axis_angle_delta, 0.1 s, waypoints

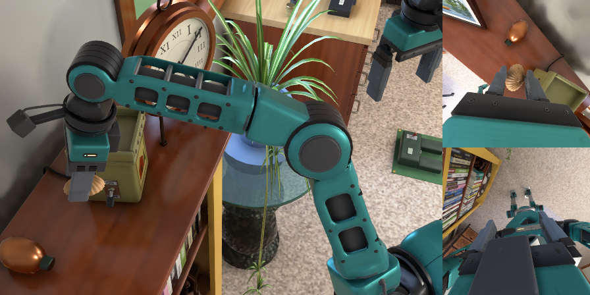R 280 44 229, 0 0 -100, 0 -100 0, 94. L 361 578 176, 6 30 -95, 98 -18 0, 40. Camera -164 598 788, 60 -30 -75, -45 -89 0

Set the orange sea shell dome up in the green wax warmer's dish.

left position: 0.6 -0.2 0.4; rotation: 0.01 -0.14 0.99 0.4; gripper: 3.7
